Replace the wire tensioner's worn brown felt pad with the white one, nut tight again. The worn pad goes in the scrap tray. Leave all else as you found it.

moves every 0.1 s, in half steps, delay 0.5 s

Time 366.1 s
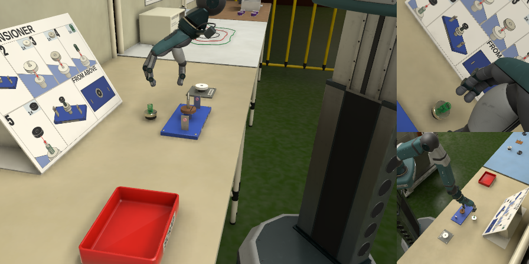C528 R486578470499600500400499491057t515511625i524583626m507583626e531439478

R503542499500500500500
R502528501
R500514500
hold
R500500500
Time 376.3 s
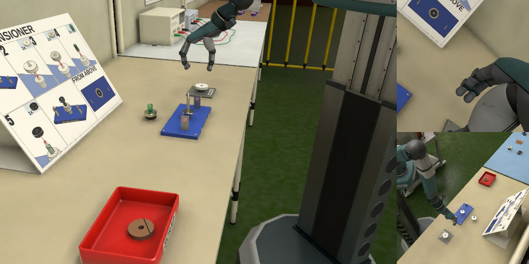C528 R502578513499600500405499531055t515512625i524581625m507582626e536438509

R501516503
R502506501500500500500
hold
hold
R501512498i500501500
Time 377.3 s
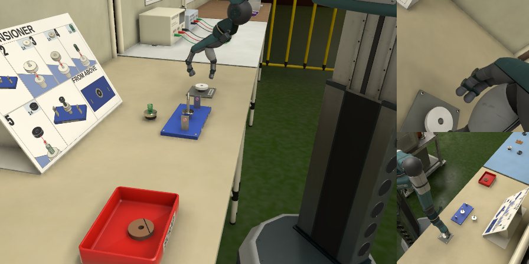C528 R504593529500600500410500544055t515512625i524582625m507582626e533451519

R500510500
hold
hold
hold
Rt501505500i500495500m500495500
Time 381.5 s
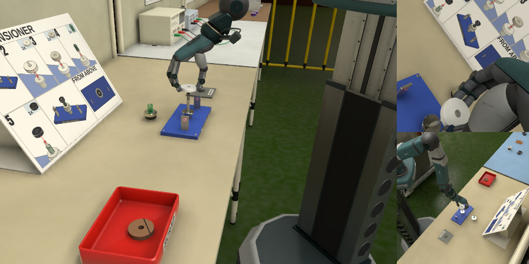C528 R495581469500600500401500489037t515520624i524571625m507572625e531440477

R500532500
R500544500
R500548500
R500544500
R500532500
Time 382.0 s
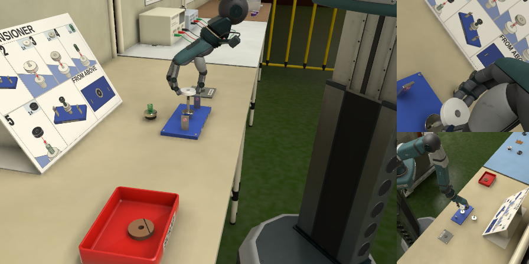C528 R495585469500600500401500489037t515520624i524571625m507572625e529444476

R500520500
hold
R500502500
hold
hold
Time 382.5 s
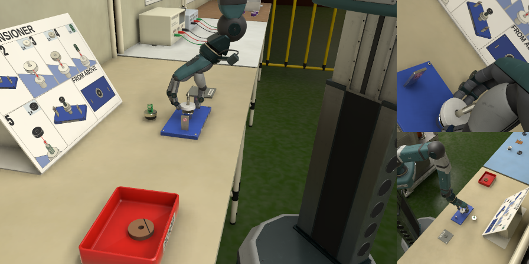C528 R495596469500600500401500489037t515520624i524571625m507572625e524455476

Rt500506499i500497499m500497499
Rt500501500i500499500m500499500
R500498500t500498500i500502500m500502500
Rt500496500i500505500m500504500
Rt500491500i500511500m500510500
Rt500493500
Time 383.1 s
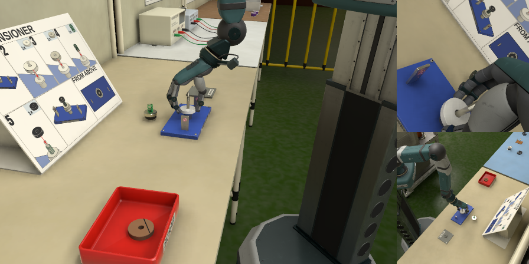C528 R495597469500600500401500489037t515519624i524571625m507572625e524456476

Rt500496500i500505500m500505500
hold
R500490500
R500472500
R502450501
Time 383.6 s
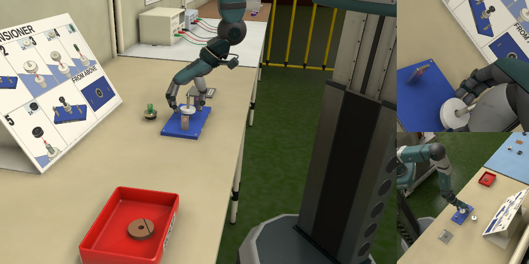C528 R495597469500600500401500489054t515512624i524581625m507581625e524456476

R502430501
R490428502
R476442504500502500500
R450462508
R422482512500504500500
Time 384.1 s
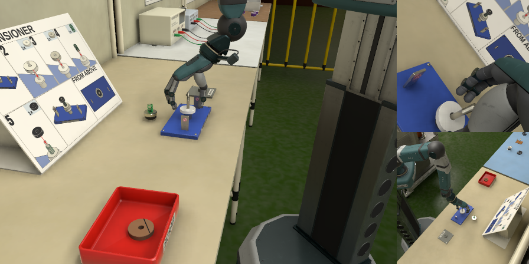C528 R495591469500600500401500489056t515511624i524582625m507582625e526450476

R407504515500504500500
R408520513500504500500
R429536511500504500500
R456548509
R480548504
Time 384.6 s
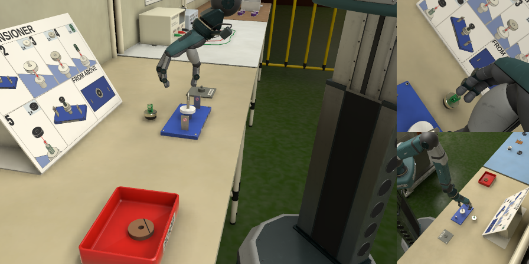C528 R485578470499600500400499491056t515511624i524582625m507582625e532439478

R493536501
R499522502
hold
hold
hold
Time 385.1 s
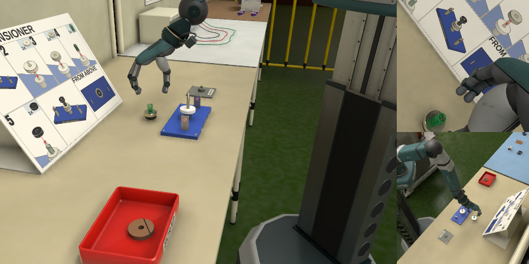C528 R469587472500600500400500494056t515511624i524582625m507582625e525451480

R496516498t500504500i500498500m500498500
R495532497t500510499i499496500m500496499
R496542498t500505500i500498500m500498500
R498542499t500499500
R500534500i500501500
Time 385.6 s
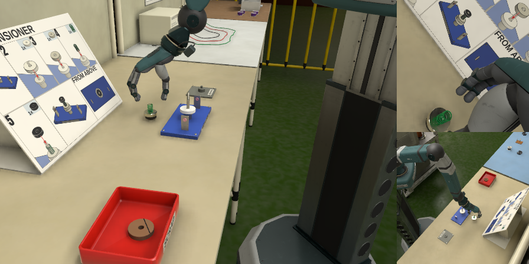C528 R469590472500600500400500494056t515511624i524582625m507582625e524454480

R500524500t500497500
hold
hold
R500500500
hold
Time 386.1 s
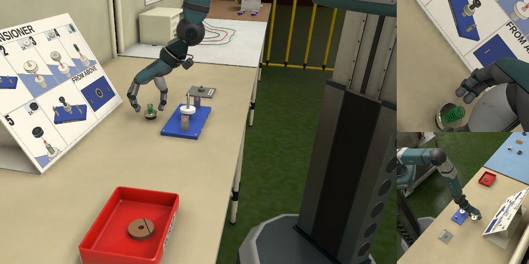C528 R468600472500600500400500494050t515515624i524580625m507580625e522463479

Rt500505500i500495500m500495500
hold
Rt500505500i500495500m500495500
Rt500504500i500495500m500495500
Rt500504500i500495500m500495500
Rt500504500i500495500m500495500
Rt500504500i500495500m500495500
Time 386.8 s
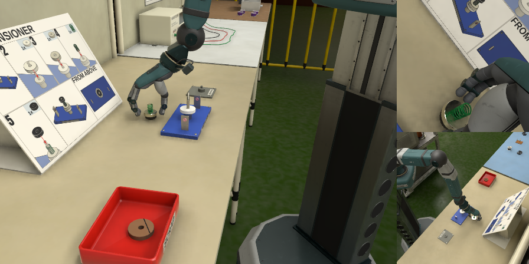C528 R468602472500600500400500493044t515517624i524577625m507576625e521464479

Rt500499500i500495500m500498500
Rt500501500i500499500
Rt500507499i500499500m500497499
Rt501512498i500497499m500496498
R500498500t501509498i500497499
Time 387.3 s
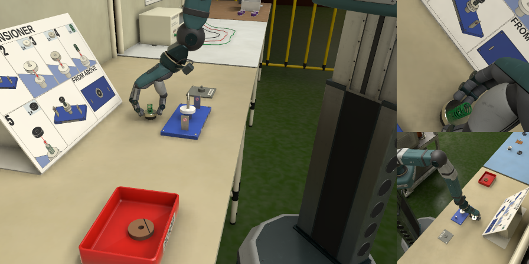C528 R468601472500600500400500494034t515521624i524570625m506570626e521464479

R500494500t501509499i499495499m500495499
R500482500m500494499
R500468500
R503446499t501510498
R507430499t501511498
R519424498t501513497i499495499
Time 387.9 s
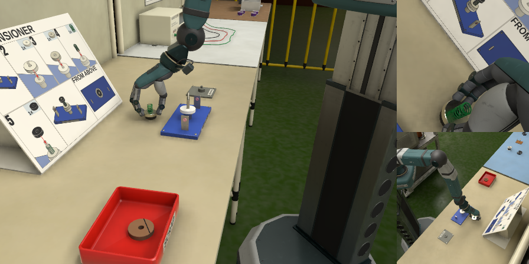C528 R468601472500600500400500494031t515523624i524569625m507569625e521464479

R535428496m500494498
R553448494501498498500i499494498
R569472490501496498500
R573490490500496500500
R571498489500496500500
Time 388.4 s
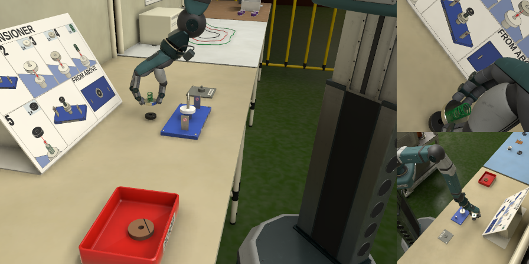C528 R469588472499600500400499493031t515522625i524568626m507568626e526450480

R561502491
R550504492501498498500
R533508495501498498500
R520510496
hold
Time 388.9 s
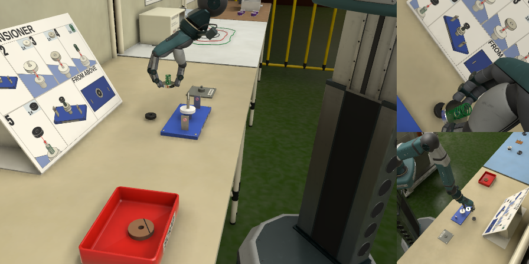C528 R485579470499600500400499491030t516523624i524568625m507569626e531440478

R503502499500500500500
hold
hold
R500506500
R500514500
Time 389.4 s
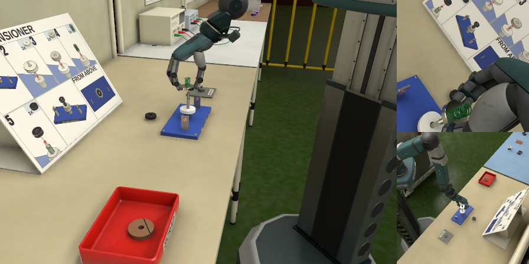C528 R495581469500600500401500489030t516523624i524568625m507568626e531440477

R498522499
R500528500
R500540500
R500546500
R500540500
R500526500
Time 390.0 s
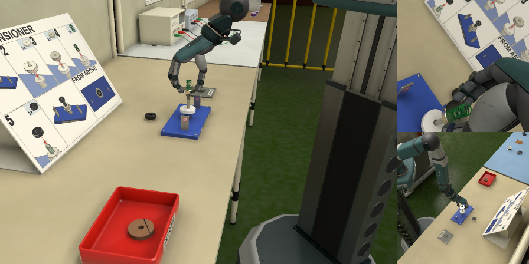C528 R495583469500600500401500489030t516523624i524568625m507568626e530443476

R500512500
hold
hold
Rt500506499i500497500m500497499
Rt500501500i500500501m500499500
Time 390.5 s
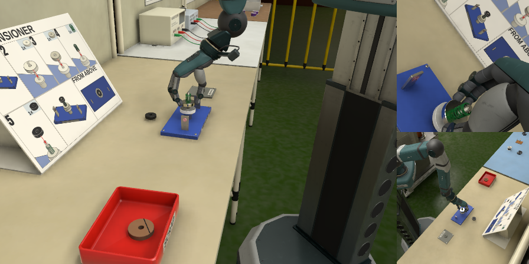C528 R495593469500600500401500489030t515523624i524568625m507568626e525452476

R500498500t500498500i500502500m500502500
Rt500496500i500504499m500504500
Rt500490499i500511499m500512499
Rt500489500i500512500m500513500
Rt500494500m500509500
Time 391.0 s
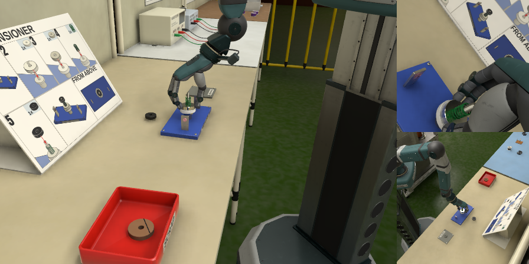C528 R495594469500600500401500489031t515522625i524568625m507569626e525453476

Rm500503500
hold
hold
R500490500
R500472500
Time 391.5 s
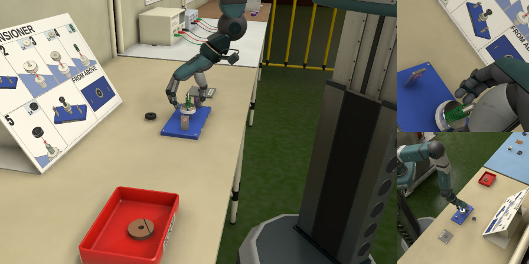C528 R495594469500600500401500489054t515511624i524580625m507581625e525453476

R500452500
R500436500
R483438503
R458456505500502500500
R432478508500504500500
R410494514500506500500
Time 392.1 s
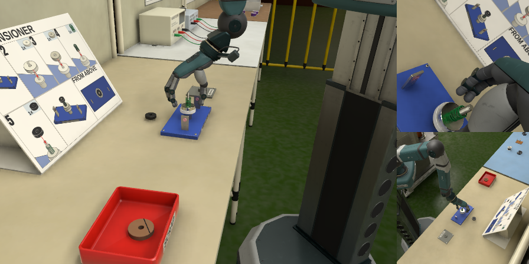C528 R495590469500600500401500489056t515511624i524582625m507582625e527447476

R408514513
R420536511500504500500
R443552509
R469560505
R488554503
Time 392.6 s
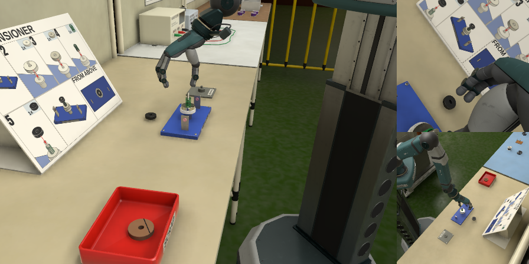C528 R484578470500600500400500491056t515511624i524582625m507582625e531440479

R497538501
R500522500
hold
hold
hold
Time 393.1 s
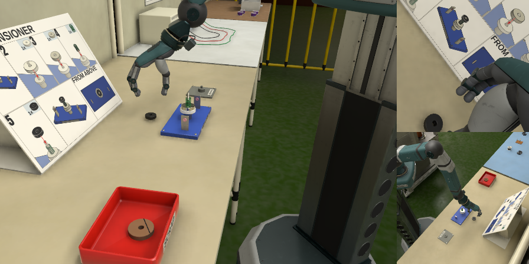C528 R468590472500600500400500493056t515511624i524582625m507582625e524454480

Ri500501500m500499500
Rt500495501i498507501m499488495
Rt500486501i495516501m498470480
Rt500481499i494519499m499466462
Rt500483497i493514497m501476461
Ri496507498m501491475
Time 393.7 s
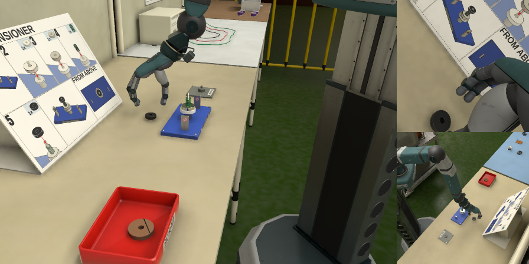C528 R468594472500600500400500493056t515511624i524582625m507582625e523457480

Rt500495499m501497490
Rm500500494
hold
R500502500t500507501i499496501
R500512500t500517501i499487501m500500499
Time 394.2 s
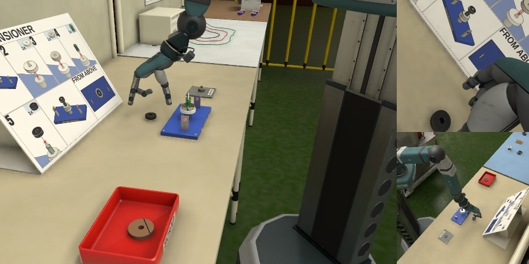C528 R468594472500600500400500493069t515489623i516605624m506544581e523457480

R500526500i500488501
R498534499t500513500i500491499
R500540500t500514500i500491499
R499532502t500508501i500489500
R499522502t500506500i500494500
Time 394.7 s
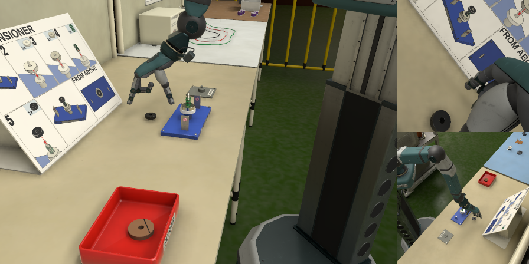C528 R468594472500600500400500493065t515492624i515601625m506544575e523458479

R500512500t500503500i500495500
Ri500496500
Rt500498500i500499500
R500500500t501507499i501492499m500500499
Rt500503500i500496500
